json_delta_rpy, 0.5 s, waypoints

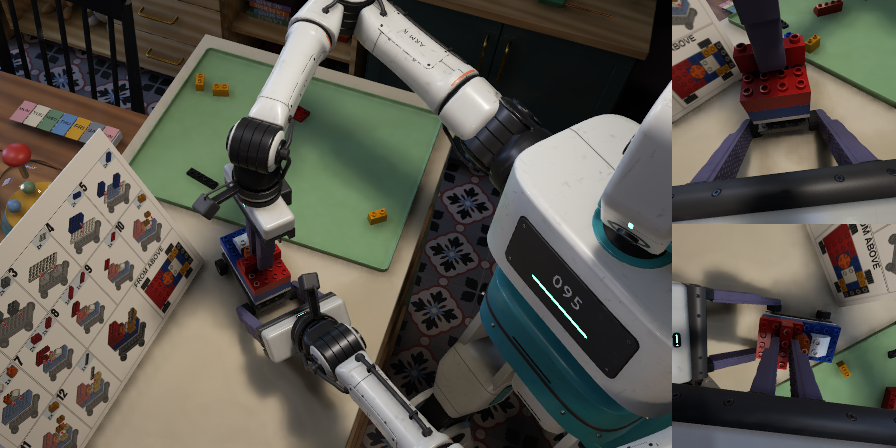R 371 -359 118, 0 -1 -100, -1 -100 1, 15. L 372 -330 20, -1 -77 -64, -100 1 0, 89. Base. Camera 658 230 1110, -34 -48 -81, -85 52 5

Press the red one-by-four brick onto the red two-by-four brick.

{"right": {"position": {"x": 0.1, "y": -1.5, "z": -3.2}, "rotation": {"roll": 0.0, "pitch": 0.1, "yaw": 0.1}, "grip": 0.00}, "left": {"position": {"x": 0.0, "y": -0.2, "z": 0.7}, "rotation": {"roll": 0.1, "pitch": 0.0, "yaw": 0.2}, "grip": 0.62}, "base": {"forward": -0.6, "left": 0.0, "turn_left": 0.0}}
